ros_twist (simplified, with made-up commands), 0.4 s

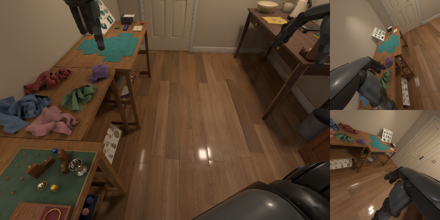R 332 -509 452, 0 0 -100, 100 0 0, 96, tips 17 -13 122, 29 106 123, 6 107 125, -18 107 121. L 606 -45 466, 0 0 -100, -100 0 0, 96, tips 17 13 122, 29 -106 123, 6 -107 125, -18 -107 121. Base. Head -25 48. Camera 123 -34 648, 61 -28 -74, -41 -91 0

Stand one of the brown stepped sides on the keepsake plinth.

right_twist: {linear: {x: 0.002, y: 0.001, z: 0.000}, angular: {x: 0.00, y: 0.00, z: 0.00}}
right_gripper: {position: 0.096}
right_thumb: {thumb_x: 0.000, thumb_y: 0.000, thumb_z: 0.000}
right_index: {index_x: 0.000, index_y: 0.000, index_z: 0.000}
right_middle: {middle_x: 0.000, middle_y: 0.000, middle_z: 0.000}
right_ring: {ring_x: 0.000, ring_y: 0.000, ring_z: 0.000}
left_twist: {linear: {x: -0.001, y: 0.002, z: -0.001}, angular: {x: 0.00, y: 0.00, z: 0.00}}
left_gripper: {position: 0.096}
left_thumb: {thumb_x: 0.000, thumb_y: 0.000, thumb_z: 0.000}
left_index: {index_x: 0.000, index_y: 0.000, index_z: 0.000}
left_middle: {middle_x: 0.000, middle_y: 0.000, middle_z: 0.000}
left_ring: {ring_x: 0.000, ring_y: 0.000, ring_z: 0.000}
cmd_vel: {linear: {x: 0.043, y: 0.004}, angular: {z: 0.511}}
head: {pan: 0.00, tilt: 0.00}
